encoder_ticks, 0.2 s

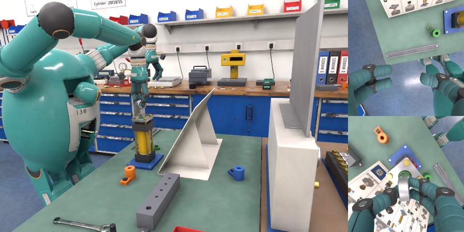R joints 120 39 -92 98 115 -76 -66, 403 4 252, 0 1 -100, -81 59 0, 4, tips 0 -11 142, 12 10 146, -12 11 147. L joints 122 92 -94 126 -63 88 -49, 329 277 305, 0 0 -100, -25 -97 0, 41, tips 0 30 129, 12 -28 130, -12 -28 130. Torso joints 483. Base. Camera 850 -850 457, -33 91 -26, 94 33 -4
3416,2495,997,3161,3359,1182,1294,4,0,-11,142,12,10,146,-12,11,147,3436,3098,979,3478,1328,3053,1489,41,0,30,129,12,-28,130,-12,-28,130,483,0,0,2048

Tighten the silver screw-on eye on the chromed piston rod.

3436,2489,956,3163,3376,1213,1529,0,0,13,129,12,-13,133,-12,-14,134,3439,3100,981,3477,1329,3055,1488,41,0,30,129,12,-28,130,-12,-29,130,483,0,0,2048
